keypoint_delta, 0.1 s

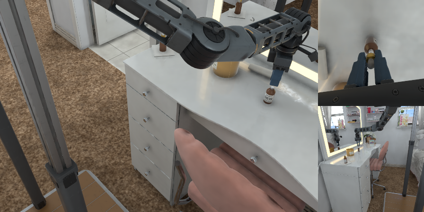R 415 690 858, 0 100 0, -32 0 -95, 17. Camera 1097, 1 69 72, 100 -2 0

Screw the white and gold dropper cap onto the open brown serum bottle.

R499506500499500494504500507
